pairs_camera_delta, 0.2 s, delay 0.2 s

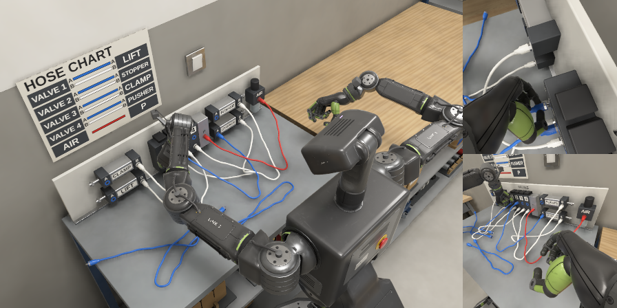R 309 -102 1470, -33 93 12, -84 -35 41, 14, tips 17 27 106, 17 68 108, 6 43 74, -10 40 66, -21 39 60. L -214 17 1497, 9 17 98, 57 -81 9, 2, tips 17 -34 106, 18 -57 108, 7 -45 62, -10 -44 56, -22 -42 51. Base. Camera 1147, -4 -71 -70

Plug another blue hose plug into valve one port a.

R: position x=+0 y=+0 z=+0 rotation rx=+0.1 ry=+0.0 rz=+0.0 grip=+1 thumb thumb_x=+0 thumb_y=-1 thumb_z=+0 index index_x=+0 index_y=+0 index_z=+0 middle middle_x=+0 middle_y=+0 middle_z=+0 ring ring_x=+0 ring_y=+0 ring_z=+0 little little_x=+1 little_y=+0 little_z=+0 | L: position x=-2 y=-4 z=-2 rotation rx=+0.1 ry=-0.1 rz=+0.1 grip=-2 thumb thumb_x=+3 thumb_y=-16 thumb_z=-9 index index_x=+4 index_y=+17 index_z=-12 middle middle_x=+0 middle_y=+0 middle_z=+0 ring ring_x=+0 ring_y=+1 ring_z=+0 little little_x=+0 little_y=+0 little_z=+0 | base forward=+0 left=+0 turn_left=+0.0
